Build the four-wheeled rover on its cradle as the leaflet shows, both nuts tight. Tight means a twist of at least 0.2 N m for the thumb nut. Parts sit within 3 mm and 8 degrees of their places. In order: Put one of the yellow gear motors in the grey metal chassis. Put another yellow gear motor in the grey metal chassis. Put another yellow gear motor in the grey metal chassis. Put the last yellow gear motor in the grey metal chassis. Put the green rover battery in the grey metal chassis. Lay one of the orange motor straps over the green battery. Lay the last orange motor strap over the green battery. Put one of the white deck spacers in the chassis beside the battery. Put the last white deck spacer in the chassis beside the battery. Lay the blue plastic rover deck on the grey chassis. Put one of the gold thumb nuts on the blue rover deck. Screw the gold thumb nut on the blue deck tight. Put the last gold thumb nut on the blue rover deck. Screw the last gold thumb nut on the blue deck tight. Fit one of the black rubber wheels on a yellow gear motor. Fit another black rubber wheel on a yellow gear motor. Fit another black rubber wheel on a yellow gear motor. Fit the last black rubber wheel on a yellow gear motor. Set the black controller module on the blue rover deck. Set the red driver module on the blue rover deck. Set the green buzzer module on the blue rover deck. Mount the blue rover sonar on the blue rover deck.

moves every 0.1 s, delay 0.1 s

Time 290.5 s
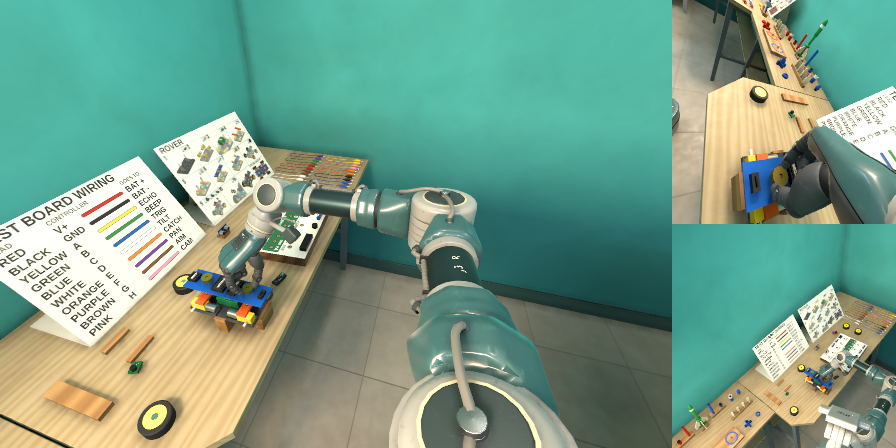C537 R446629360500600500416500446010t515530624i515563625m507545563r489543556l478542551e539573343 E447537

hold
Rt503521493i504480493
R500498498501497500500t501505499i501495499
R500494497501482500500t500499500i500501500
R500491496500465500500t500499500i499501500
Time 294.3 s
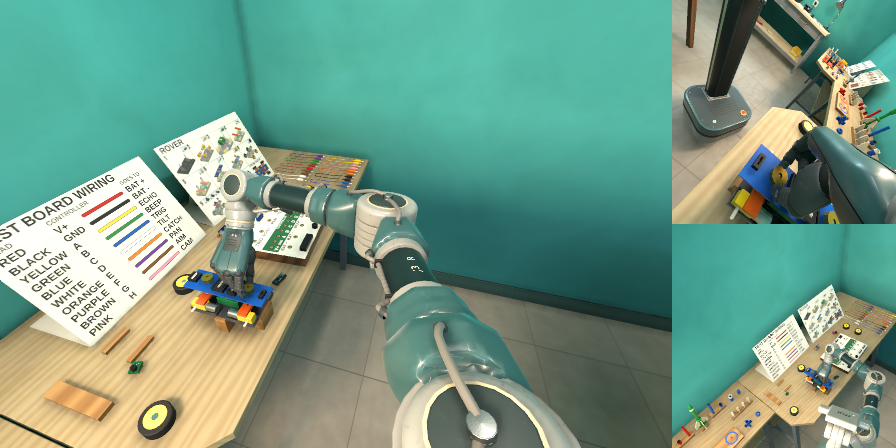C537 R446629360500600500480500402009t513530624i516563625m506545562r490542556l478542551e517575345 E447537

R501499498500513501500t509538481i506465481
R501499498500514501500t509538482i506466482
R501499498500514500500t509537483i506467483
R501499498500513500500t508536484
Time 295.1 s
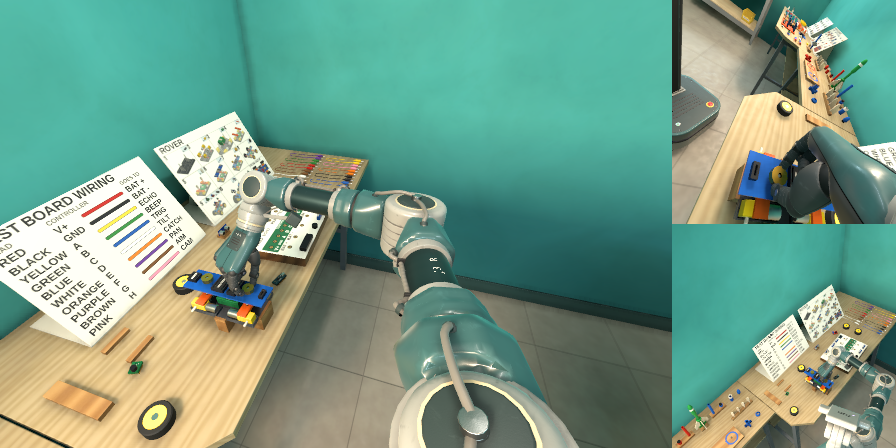C537 R446629360500600500443500418009t514530624i515563625m506545562r490543556l478542551e528576344 E447537

R501499498500513500500t506532486
R501499497500513500500t506531487i505471487
R501499497500513500500t506530488i505472488
R501499497501513500500
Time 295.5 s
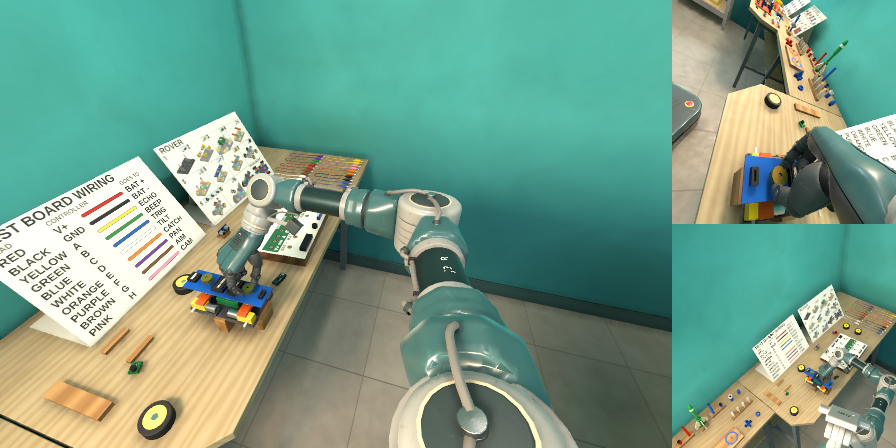C537 R446629360500600500428500430009t514530624i516563625m506545562r490543556l478542551e533574344 E447537

R501499497501514500500t508530488
R501499497500513500500t509531487i504471487
R501499498500508500500
hold
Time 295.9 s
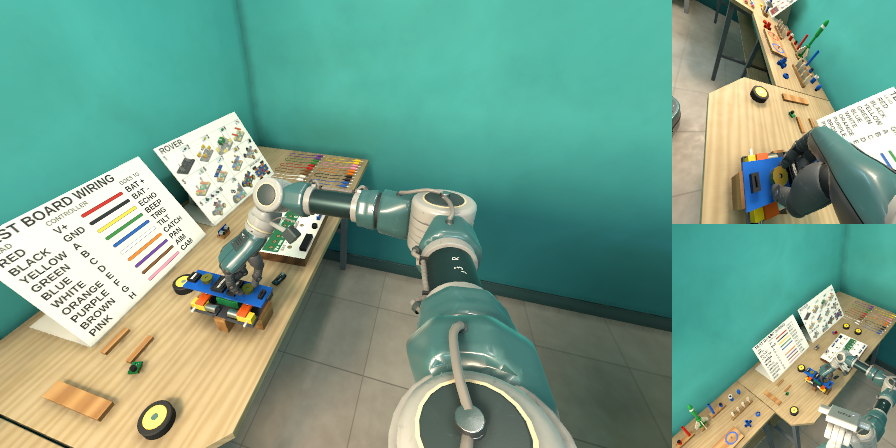C537 R446629360500600500416500445009t514530624i515563625m506545562r490543556l478542551e538573343 E447537

hold
Rt505525491i504478492
R500498498500496500500t501509498i501492498
R500495497500476500500t500499500i500501500e479501504
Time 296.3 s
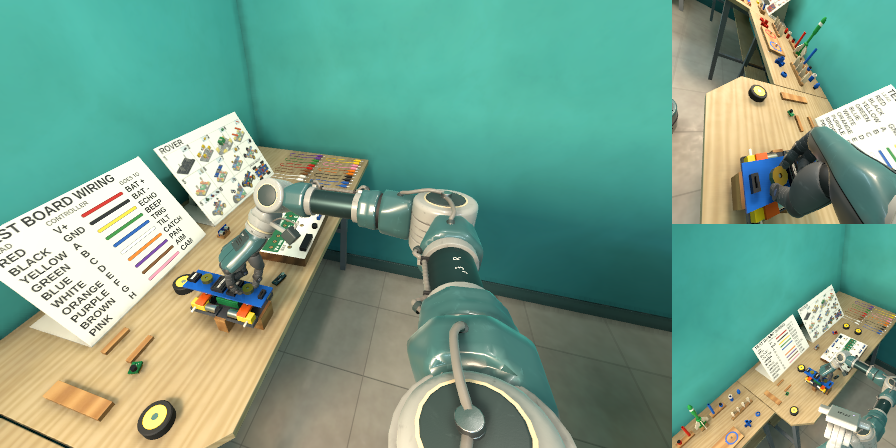C537 R446629360500600500416500445010t515530624i515564625m506545562r490543556l478542551e539573343 E447537

R499492496500454500500t500499500i500501500e457503507
R498492496500443500500t500498500i500501500e443505506
R499496497500441500500t500499500i500502500e440502503
R500499498500441499500t500494500i500505500m500500502r500499502l500499501
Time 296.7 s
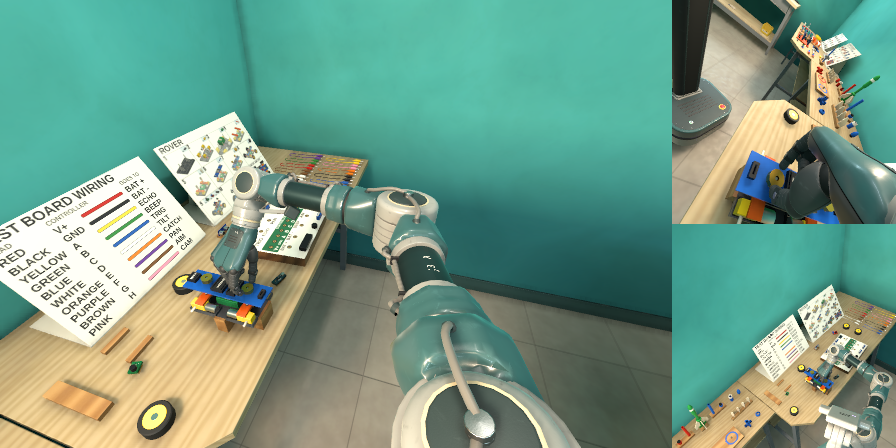C537 R446627359499600500468500405014t515527624i515566626m506545562r490543556l478542551e524574345 E447537

R500499499500445499500t500495500i500503500r500497503
R500503498500465499500t500497500i500502500m500498507r500498506l501498505
R501507499501487499500m500498508l501499503
Rt500501500m500499507r500500503l501498504
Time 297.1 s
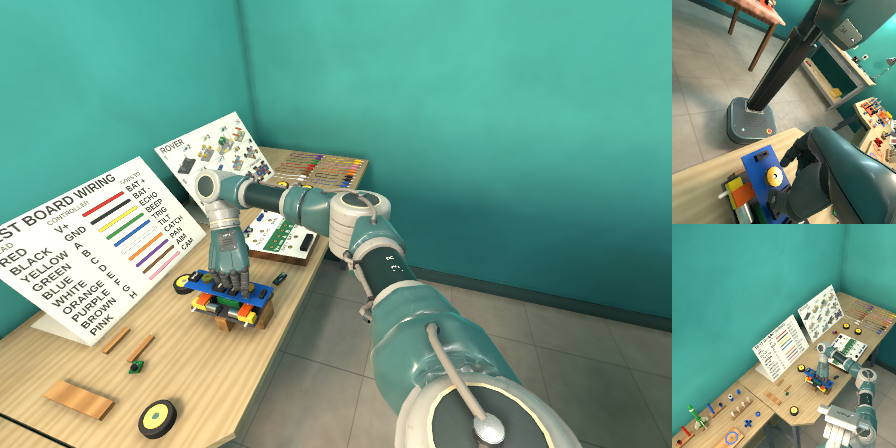C537 R446628359499600500530500405019t515522624i515570626m506543567r490540561l478540554e506574344 E447537

R501504499500500499500m500501504r500500502l500499504
Rm500500502r500500502l500500504
Rm500501502r500500502
Rt502501501r500500502
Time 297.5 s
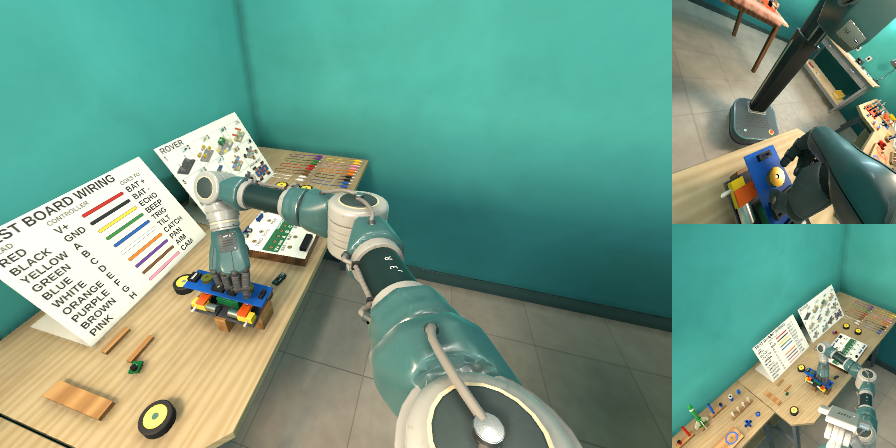C537 R446628360499600500531501405019t514523624i515570626m506543573r490540564l478539559e505575344 E447537

Rr500500502
Rt503501501
Rt503501500
Rt502504500i500496500
R502506499t501507500i500494500
R502507500t501506500i500494500
Rt501507500i500494500
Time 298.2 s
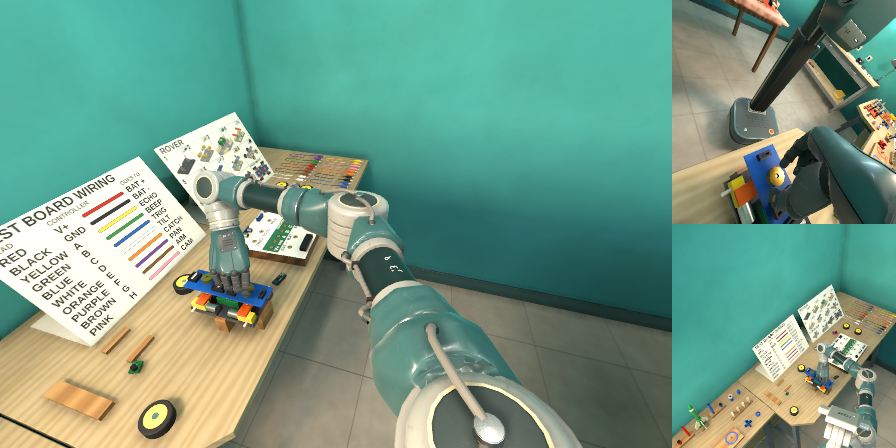C537 R446628360499600501531501405016t514524625i515567626m506544574r490540566l478539559e505574344 E447537

Rt502508499i500499499
R501505499t501502499i500496499
Rt502511496i502486496m500500499r500500499l501500499
Rt503522492i505475491m500500497r500500497l501500497
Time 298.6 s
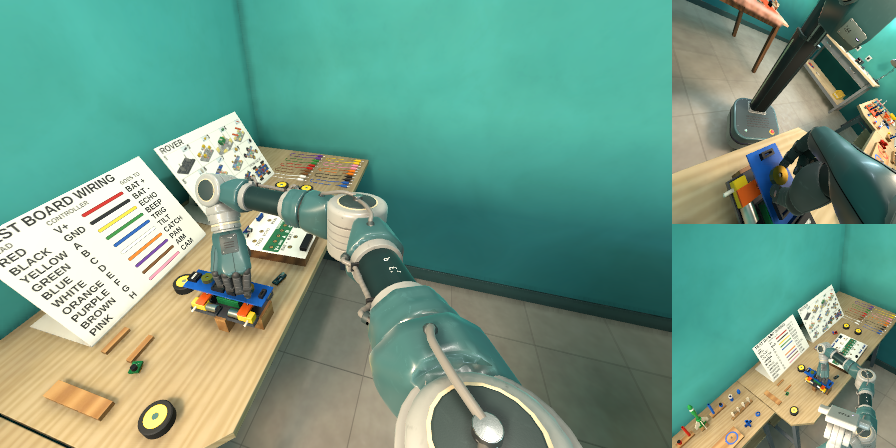C537 R446629360500600500530500405011t514529625i515566626m506544574r490540566l478539559e505575344 E447537

Rt505535485i507465483
R501499499500505500500t505539482i507461480m500500497r500500497l500500497
R502499499500511500500m500500497r500500497
R502499499501513500500i507463480m500500497r500500497l500501498
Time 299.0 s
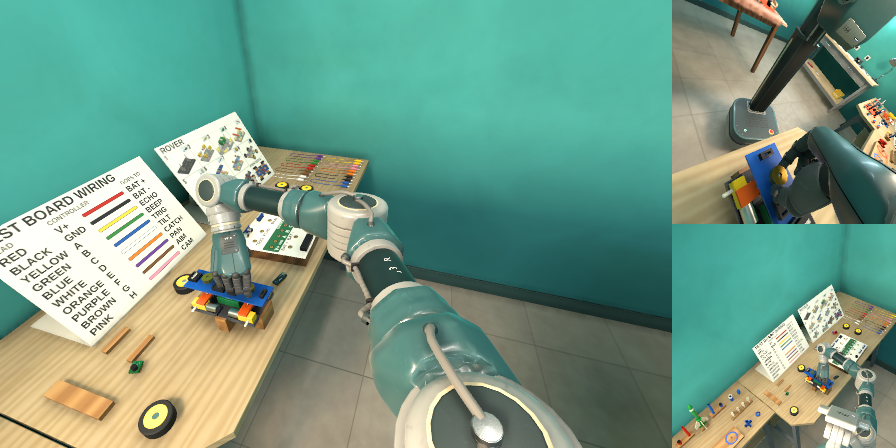C537 R446629360500600500528500404008t513530624i516563625m506544571r490540563l479539556e506575344 E447537

R501499499501514500500t508536484i507465482m500500497r500500497l501501498
R501499499500514500500t509533486i506468485m500500497r500500497l501501498
R501499499500514500500t510530488i505470487m500500497r500501497l500501498e510499501
R501499499500514500500t511528490i505474489m500500497l500500498
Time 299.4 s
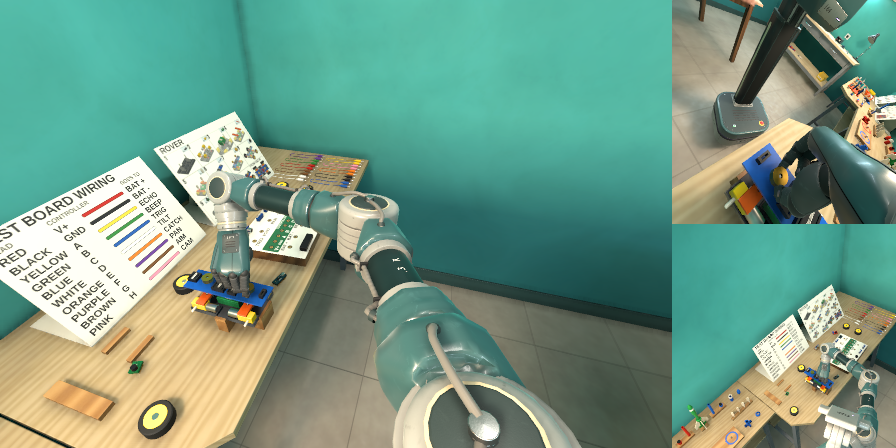C537 R447629360500600500509500400008t509530624i516562625m507544567r491540559l479540553e510576344 E447537

R501499499500514500500t511525491i504476490m500500497l500501498
R501499499500514500500t510524492i504478492m500501498r499501499l500501499
R502500499501514500500t509522493i502479492
R503500498501514500500i498478491r499502499
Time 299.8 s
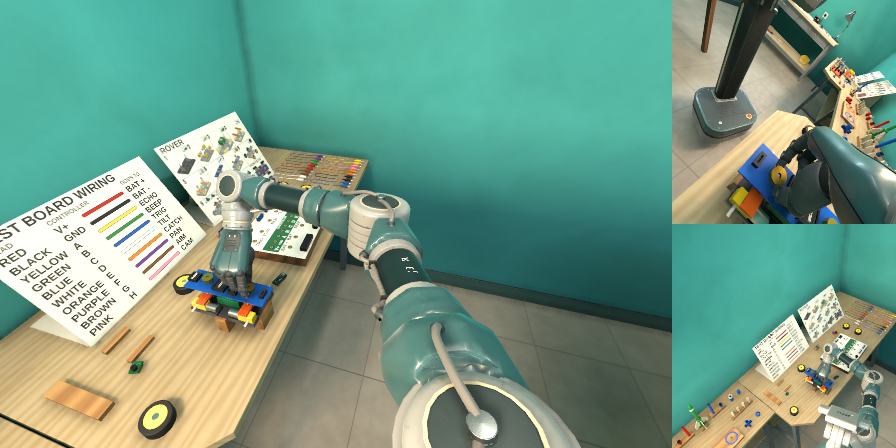C537 R446629360500600500489500401008t512530624i521563626m507545563r490541557l479542551e515576345 E447537

R502499499500514500500t509522492i502479492
R501499499500514500500t510523492
R502500499500514500500t510524492i504478492
R502499498500514500500t509527490i505475490
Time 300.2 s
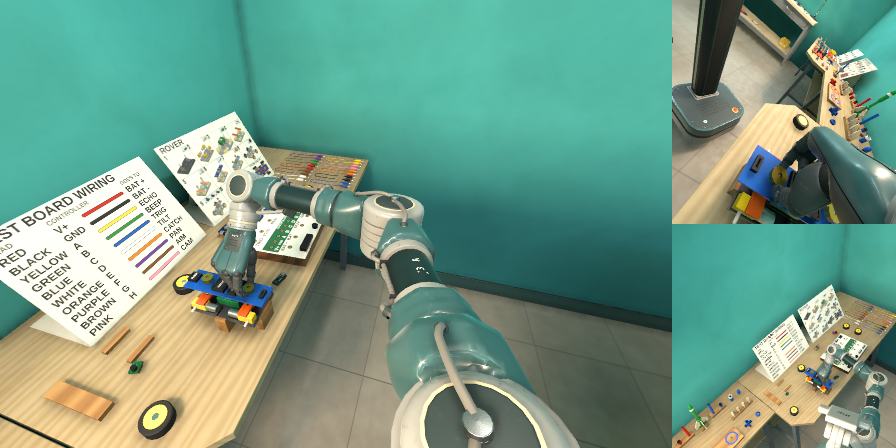C537 R446629360500600500469500405009t513530624i515563625m507545563r490542556l478542551e520576345 E447537

R502499498500514500500t509528489i505474489e513497500
R502500498500511500500
R502499498500507500500t509527490i505475490
R502499497500505500500
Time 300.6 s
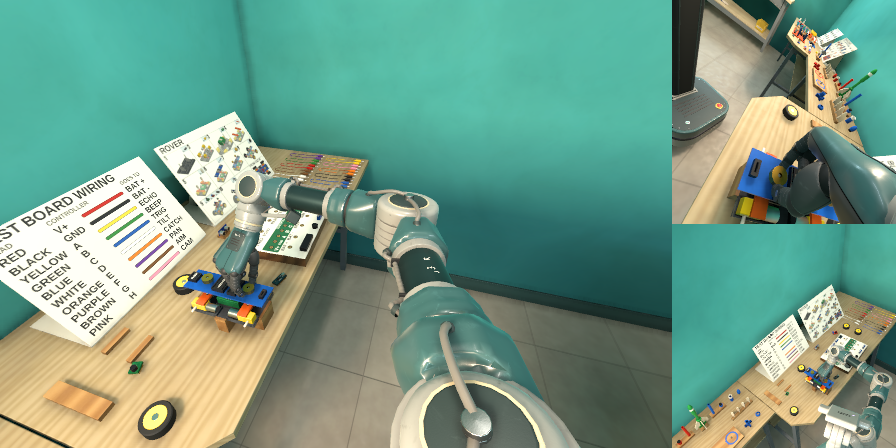C537 R446630360500600500452500412009t513530624i515563625m507545563r490543556l478542551e526575345 E447537

R502500497500505500500
R502500498500505500500
R502499498500505499500t509526491i504477491
R502500497500509499500t509525491
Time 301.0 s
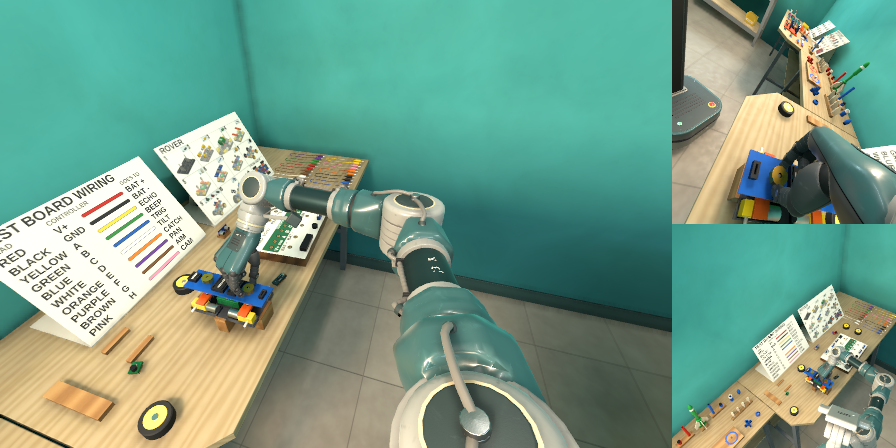C537 R446630360500600500446500416009t513530624i516563625m507545563r490543556l478542551e528575344 E447537

R502500497500512500500
R502500497500514500500i504478491
R502500498500514500500t510524491
R502500498500514500500
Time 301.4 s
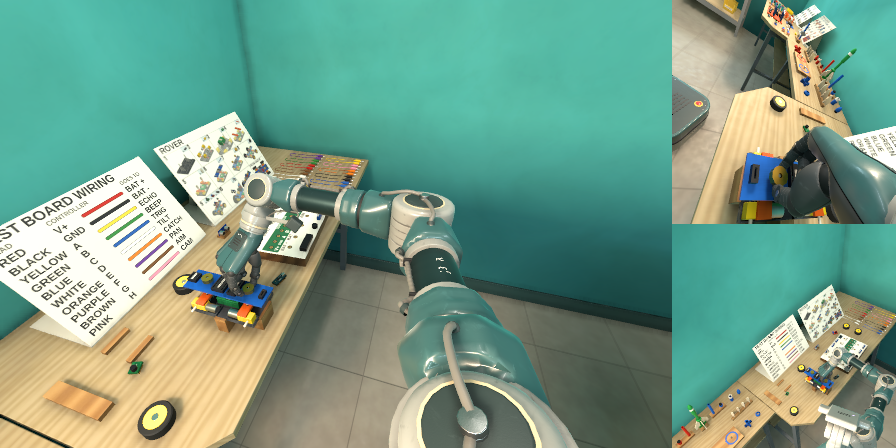C537 R446630360500600500434500425009t512530624i515563625m507545563r490543556l478542551e532575344 E447537

R502500497500514500500t512526491i504476491
R502500497500514499500t512527490i504475490
R502500497500513499500
R502500497500509500500
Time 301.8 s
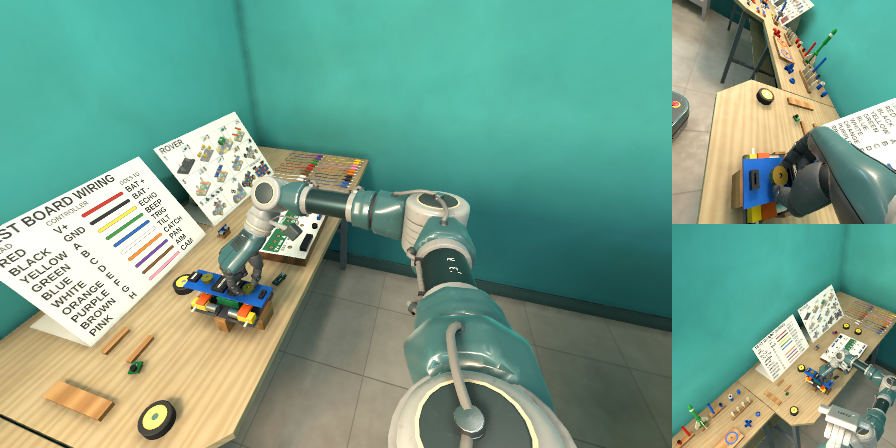C537 R446629360500600500421500439009t512530624i515563625m507545563r490543556l478542551e537574343 E447537

hold
Rt513526490i503475490
hold
hold
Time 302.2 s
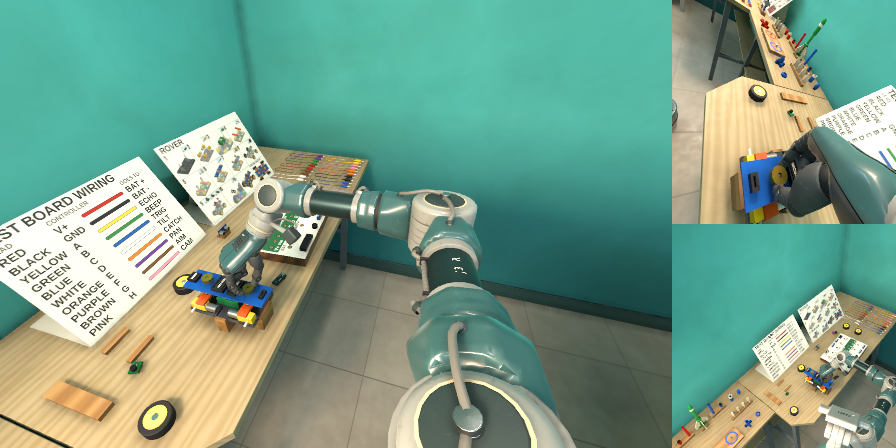C537 R446629360499600500416500445009t512531624i518563626m507545563r490543556l478542551e539574343 E447537

Rt511525491i499473489
hold
Rt512525491i501474489
Rt512524491i504477491
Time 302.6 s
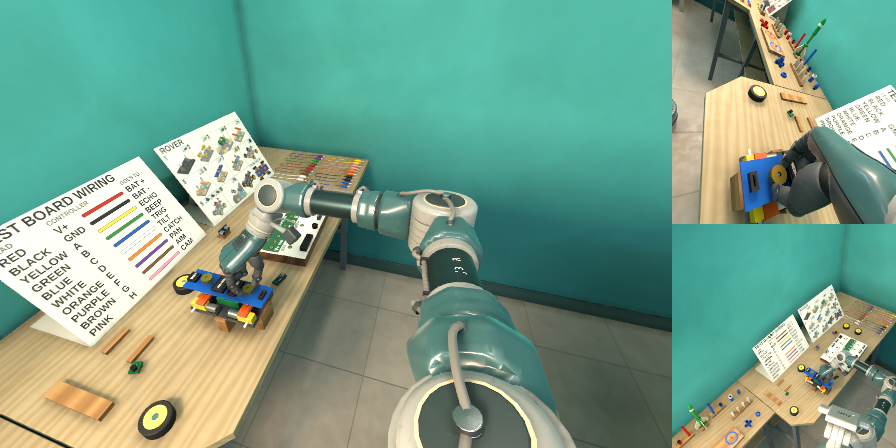C537 R446629360499600500416500445008t514531624i515563626m507545563r490543556l478542551e539574343 E447537

R500499499500500500500
Rt511523491
Rt509523491
hold
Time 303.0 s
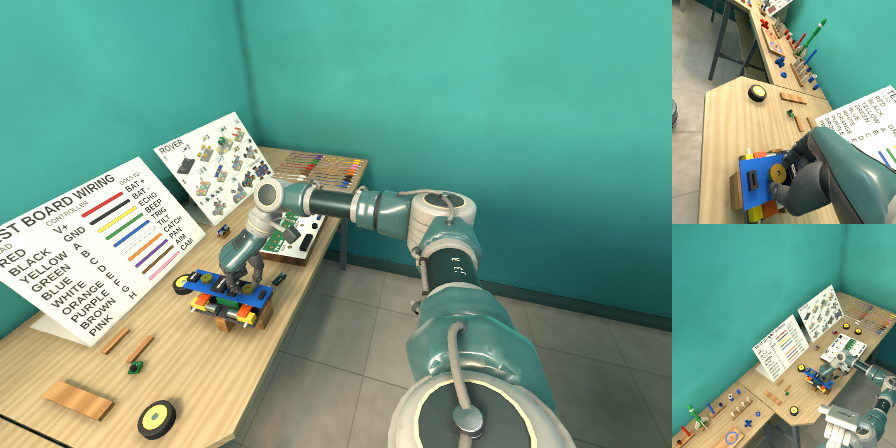C537 R446629361499600500416499445008t517531624i515563626m507545563r490543556l478542551e539574343 E447537

R500499498500500500500
Rt507523492
hold
hold
R502500496500498499500t505518494i503481494
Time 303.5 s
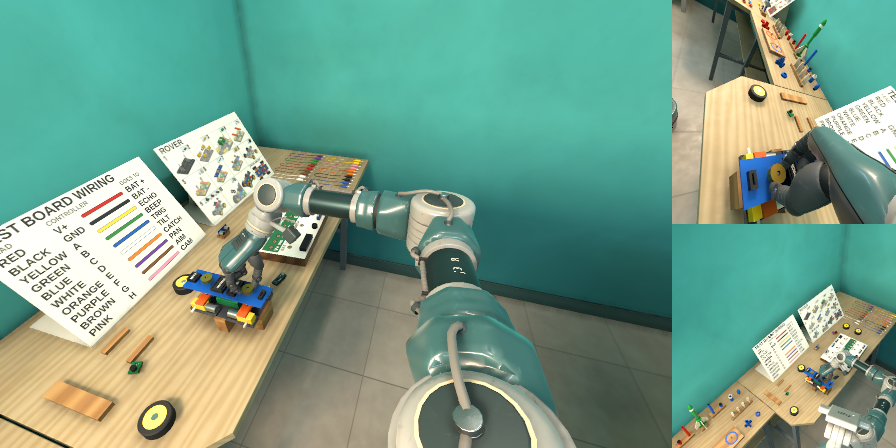C537 R446629361499600500417499445008t517531624i515563626m507545563r490543556l478542551e538574343 E447537

R503500495500496499500t502507498i501493498
R502500496500497499500t500499500i500501500
R502500496
Rt501499500i500501500
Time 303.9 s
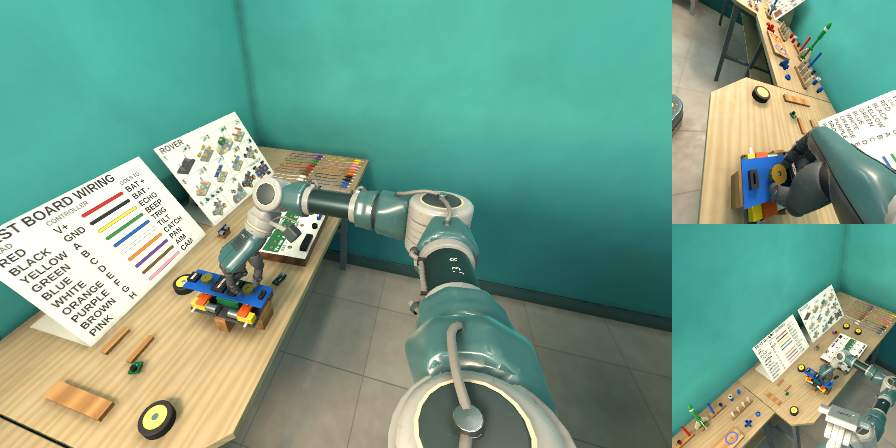C537 R446629361500600500419500441011t516529624i515565626m507545563r490543556l478542551e538574343 E447537

R501500497t502499500i500501500
Rt501496500i500504500m500500501r500500501l500500501
Rt500495500i500504499m500498504r500500503l500498503
Rt498497500i500504499m500499504r500499503l500499503
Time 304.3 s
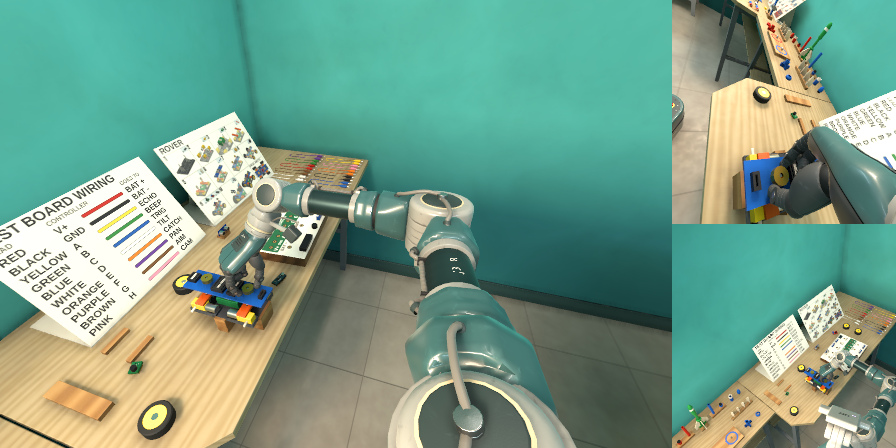C537 R446629360500600500419500441016t517526624i515568626m507545564r490542557l478542552e538574343 E447537

Rm500499507r500498507l501498505
R500498499i501503500m500500506l500500503
R500496499m500500502r500499505l500500503
R500494499i500500501m500500503l500500502
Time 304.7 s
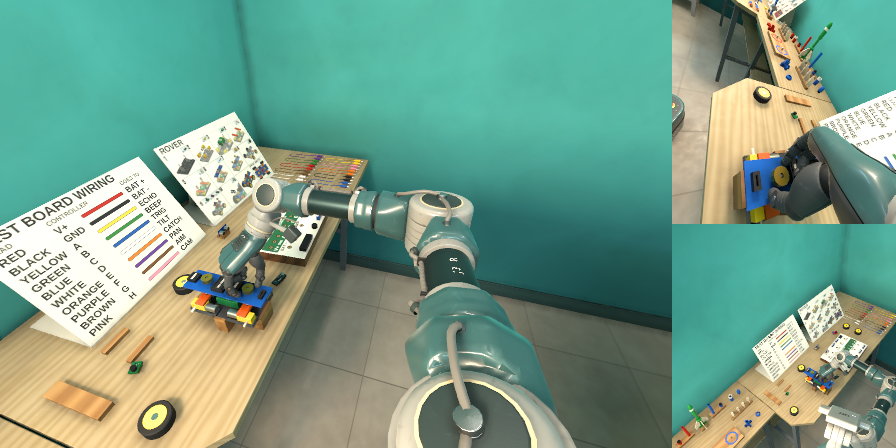C537 R446629360500600500419500441019t515523624i515572625m507543571r490540564l478540557e537574343 E447537

R500494498r500500502
R500495498i500498500
R500495499l501500501
Ri500499500
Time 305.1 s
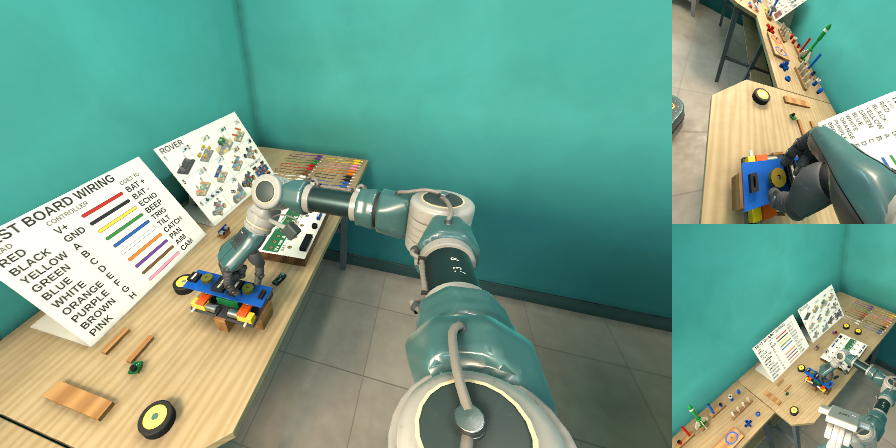C537 R446627360500600500419500442019t515523624i515571626m507543574r490540566l478540558e538574343 E447537

Rl501499501
hold
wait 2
R500499498500496500500
R500499498500480500500
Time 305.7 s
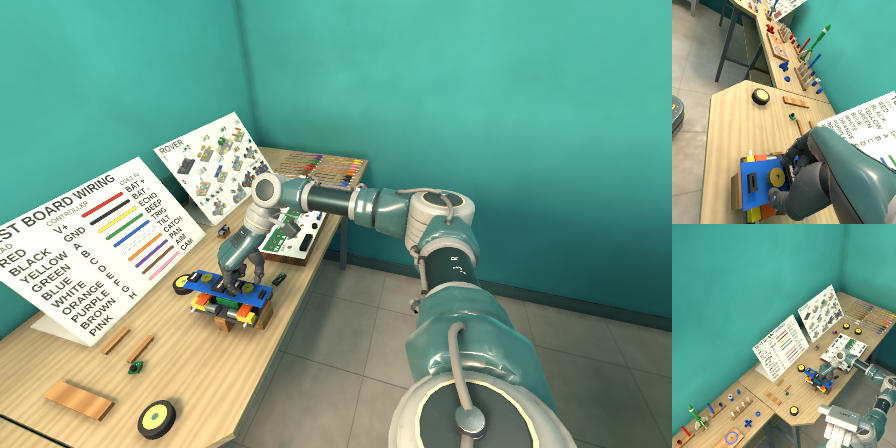C537 R446627360500600500419500441019t515523624i515571626m507543574r490540566l479539560e538573343 E447537

R500498499500463500500
R499499499500454500500
R499499498499451500500e451501502
R500498498500451500500
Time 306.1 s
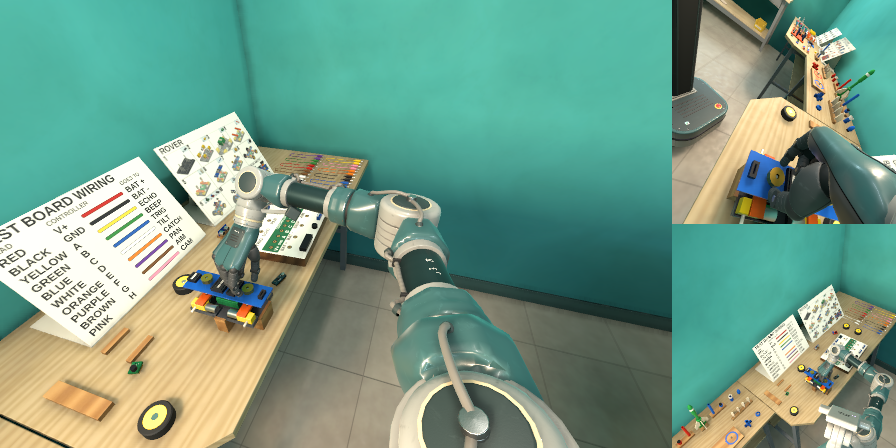C537 R446627360500600500461500408019t515523624i515571626m507543574r490540566l479539560e525576344 E447537

R500498498500455500500
R501503498500471499500
R501507499
R501506499
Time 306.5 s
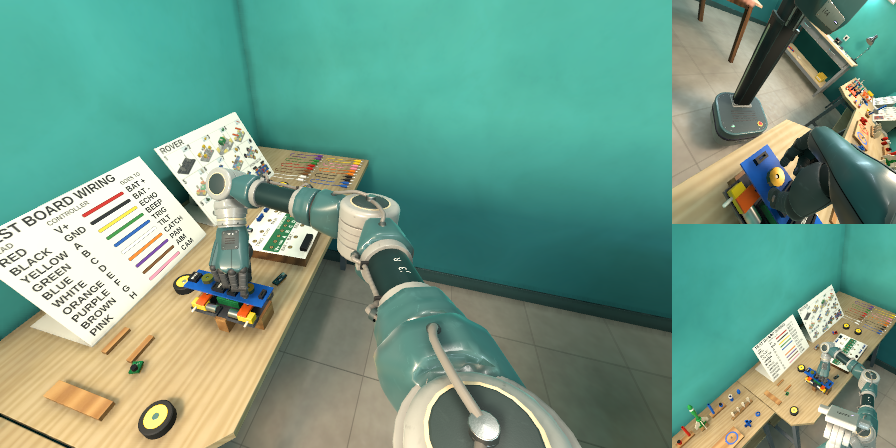C537 R447628360500600500512500401019t515523624i515571626m507543574r490540566l479539560e510576344 E447537

hold
hold
hold
hold
Rt500503500i500496500
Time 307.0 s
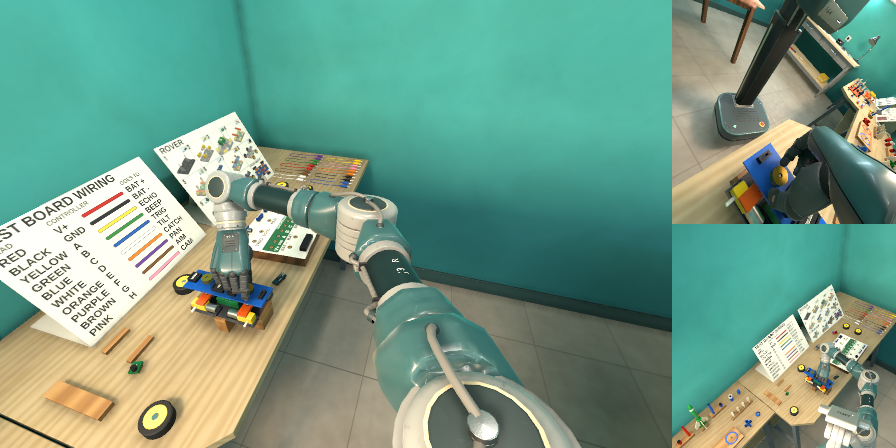C537 R446629360500600500512500401019t515523624i515571626m507543574r490540566l479539560e509576344 E447537

R501499499t500505500i500494500
Ri500494500
Rt500505500i500493500
Rt500504500i500498499
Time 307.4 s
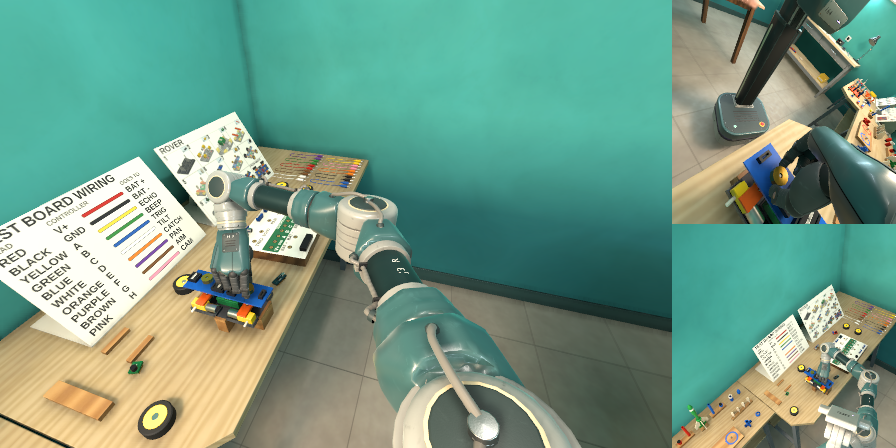C537 R447629360500600500512500401012t515528625i515566626m507543574r490540566l479539560e509576344 E447537

Rt500507498i501490497r500500499
Rt502521493i504476491m500500498r500500497l500500498
Rt504533485i507464483m500500497
Rt504534485m500500497r500500497l501500497
Rt503526490i505472488m500500497r500500497l501501497
Rt503524491i505474489m500500497r500500497
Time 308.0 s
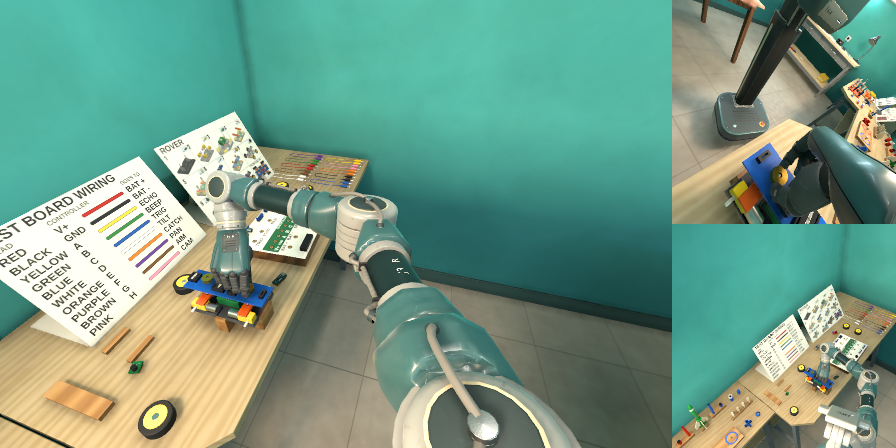C537 R446629360500600500512500401008t515530624i515564625m507544571r490540563l479539557e509576344 E447537

Rt502519493i504478492m500500497r500500497l500500498
Rt502522492i504476491m500500497r500500497l500500498
Rt503525490i505473489m500500497l500500498
R501498499500501500500t503528489i505471488m500500497r500501497l500501498
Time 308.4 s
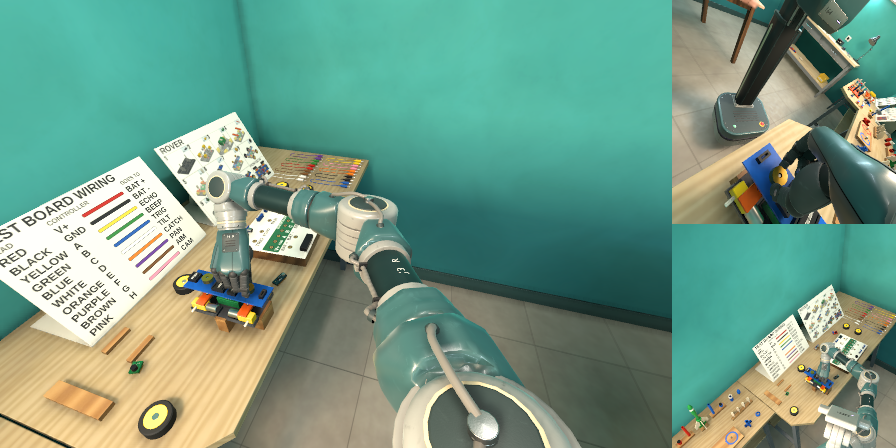C537 R447629360500600500512500401009t515530624i515564625m507544567r490540560l479540554e509576344 E447537

R501498499500505500500t504531487i507468485m500500497l500501498
R501498499500510500500t504533485i506466483m500501498
R502498498500513500500r500501499l500501499
R501498498501514500500i507466484m499501499
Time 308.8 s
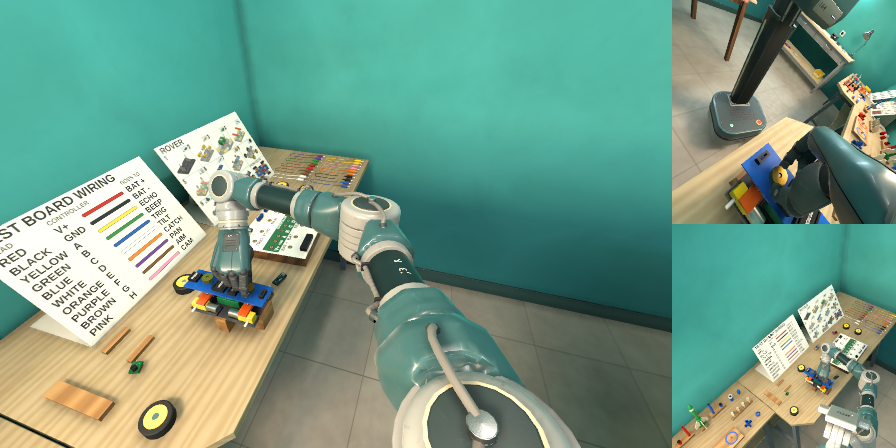C537 R447629360500600500505500400009t514530624i515564625m507544564r490541557l478541552e511577344 E447537

R501498498501514500500t507532486i506467484r500502499
R501498498500514501500
R500498499500514501500t510530487i506469486e512497501
R500498499500514500500t510529488i505471487r499501500
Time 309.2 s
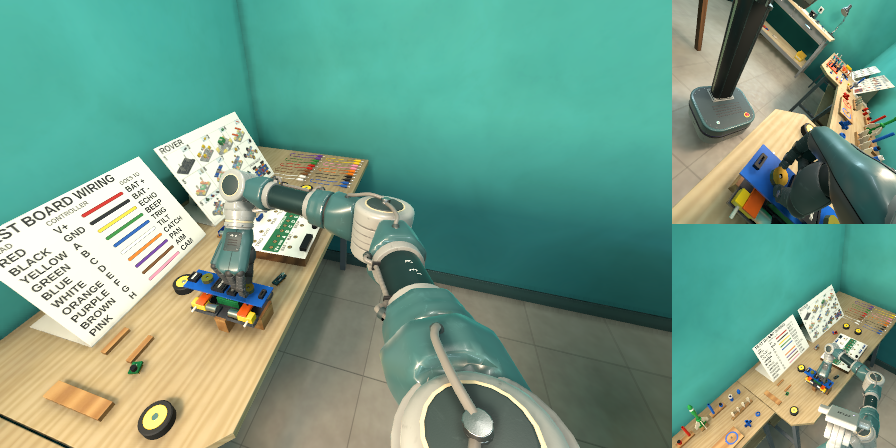C537 R447629360500600500484500401009t510530624i515563625m506545563r490542556l478542551e516577344 E447537

R500498499500514500500t511528489i505472488
R501499499500514500500t511528489i504473488
R501499499501510500500
R501499499500507500500t512527490i503473489
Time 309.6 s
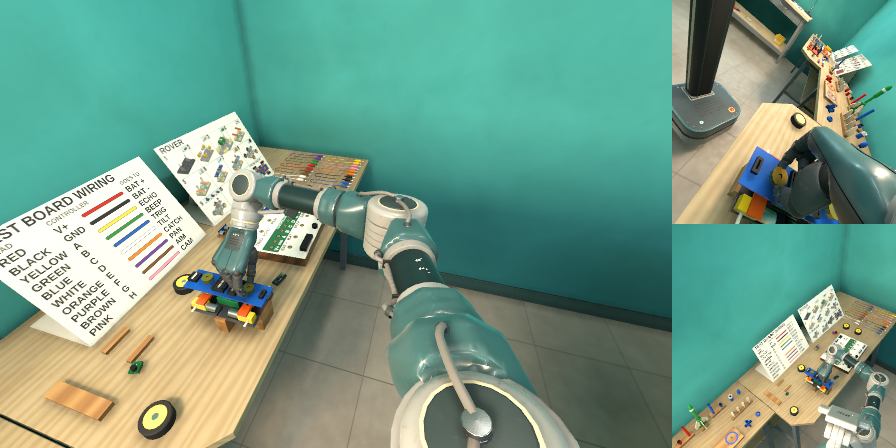C537 R447629360500600500465500406009t511530624i517563625m506545563r490543556l478542551e522576345 E447537

R501499499500505500500t512527489
R500499499500505501500t512529488i503472488
R500499499501505501500t510528489i505473489
R500499498501505500500t510527489i505474489
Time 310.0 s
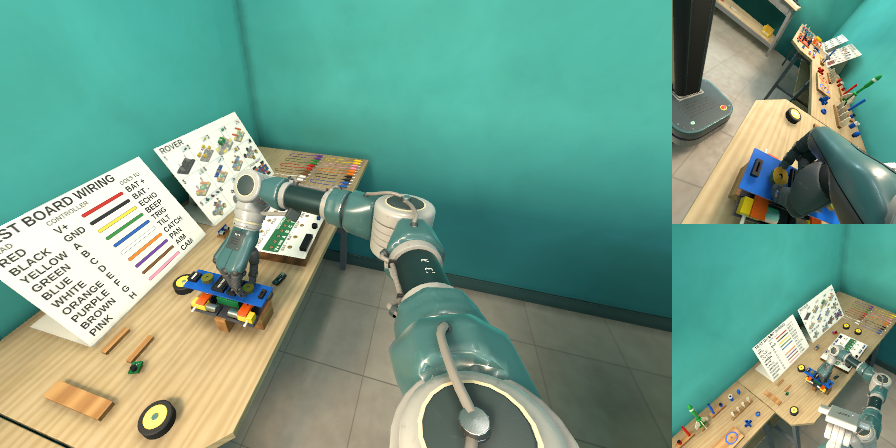C537 R446629360500600499457499410009t513530624i515563625m506545563r490543556l478542551e524576345 E447537

R500499498500508500500
R501499499500512500500
R501499499500510500500
R501499499500507500500
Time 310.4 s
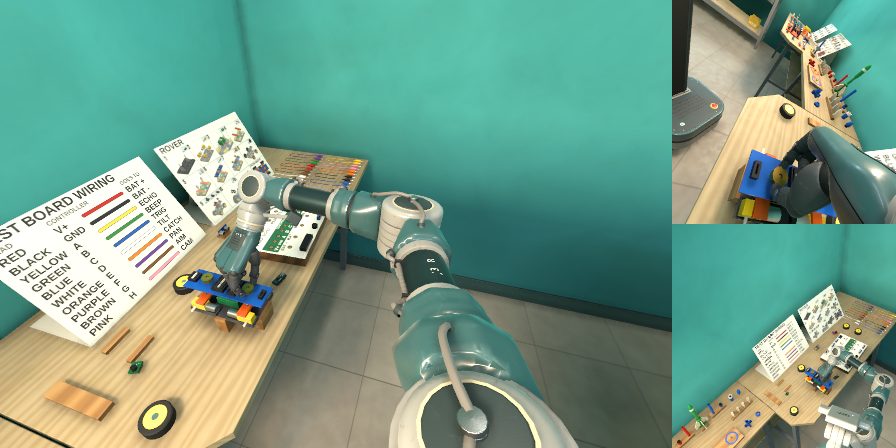C537 R447629360500600500447500415009t514530624i515563625m506545563r490543556l478542551e527576344 E447537

R500499499500506500500
R500499499501505500500t509528488i505472488
R501499499501505500500
R501499499500506500500
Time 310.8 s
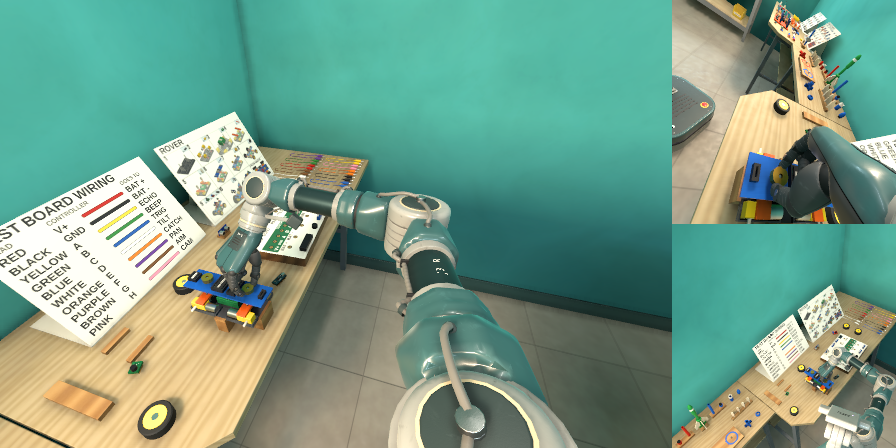C537 R446629360500600500440500420009t515530624i516563625m506545563r490543556l478542551e530576344 E447537

R500499499500509500500
R500499499500511500500
R501499499500510500500t509530488
R501499499500507500500
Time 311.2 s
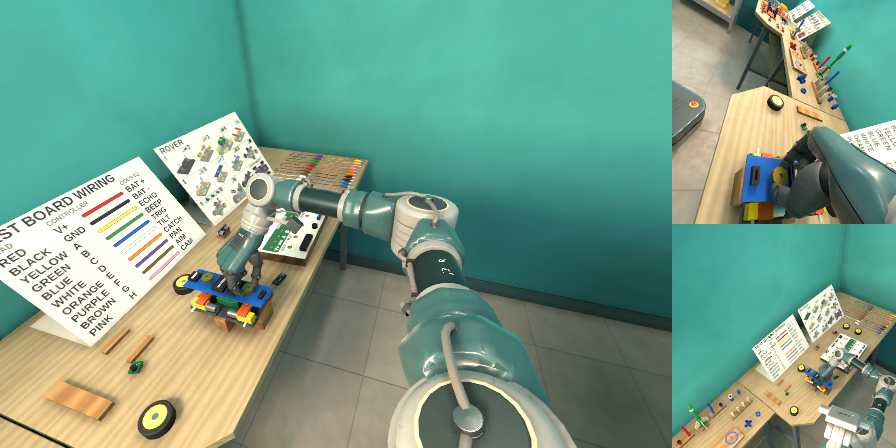C537 R446629360500600500431500427009t515530624i515563625m506545563r490543556l478542551e533576344 E447537

R500499499501506500500
R500499499501505500500
R501499499500505500500
R501499499500505500500
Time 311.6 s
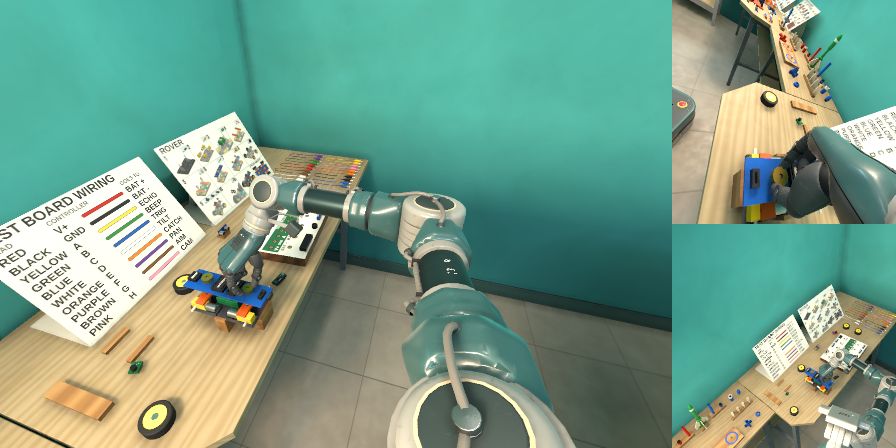C537 R446629360500600500425500433009t515530624i515563625m506545563r490543556l478542551e535575344 E447537

R501499499500506500500
R500499499500500500500
hold
R500499499
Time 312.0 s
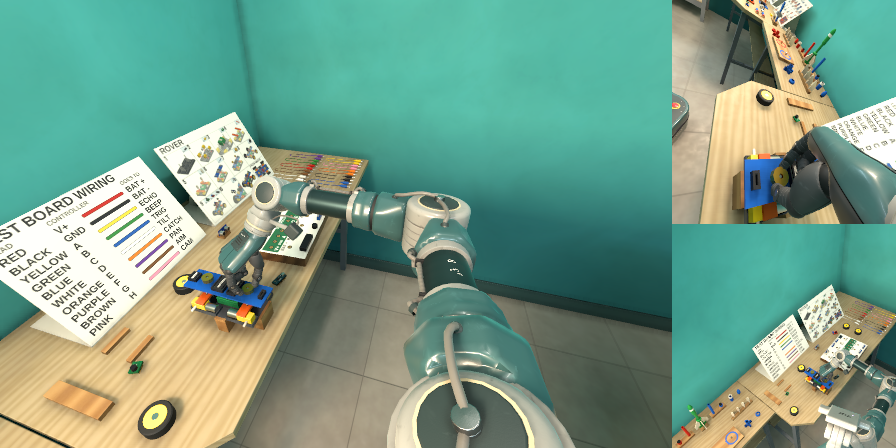C537 R446629360500600499423499437009t514530624i515564625m506545563r490543556l478542551e536575343 E447537

hold
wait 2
R501499499501504500500
R501499499501507500500
R501499499501507500500
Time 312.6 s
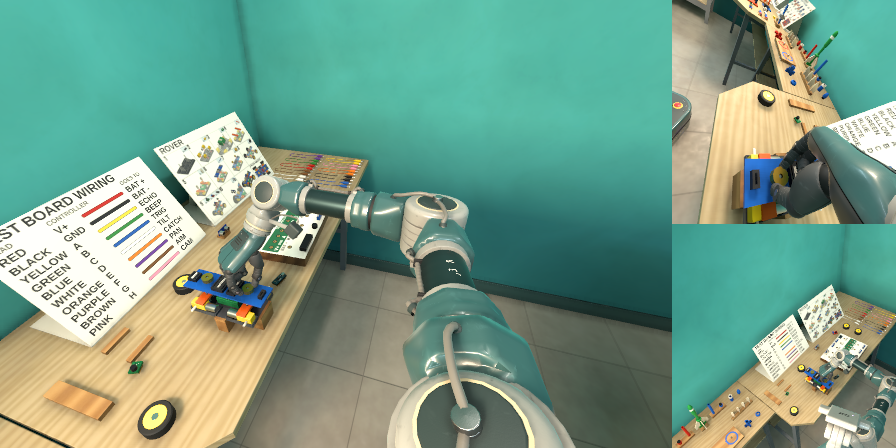C537 R446629360500600500422500437009t515530624i515563625m506545563r490543556l478542551e536575343 E447537

R500499499500505500500
R500499500500504500500
R500499500500504500500
R500499498500499500500
